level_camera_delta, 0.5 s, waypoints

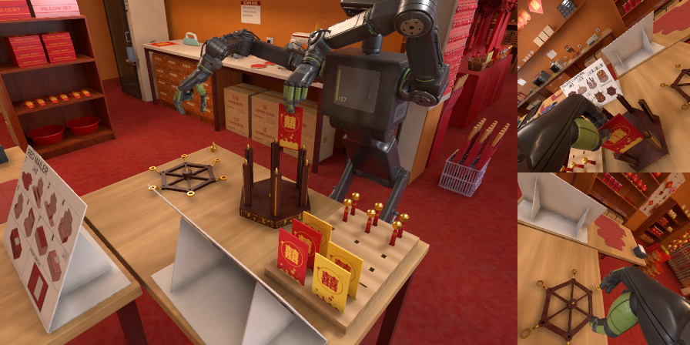R -237 382 1108, 0 100 -1, -96 0 -28, 52, tips 15 13 124, 24 81 126, 6 80 125, -10 40 66, -21 39 59. L 101 337 988, -10 99 -9, 57 13 81, 0, tips 15 -42 123, 20 -55 125, 3 -55 125, -10 -40 66, -22 -39 60. Base. Camera 626, 0 50 87, 100 0 0

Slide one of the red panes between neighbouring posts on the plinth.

R500500500t500500500m500500500r500500500l500500500 L499592500500500501500t502481492i500512495m501506497r500500499l500500500 B500500500
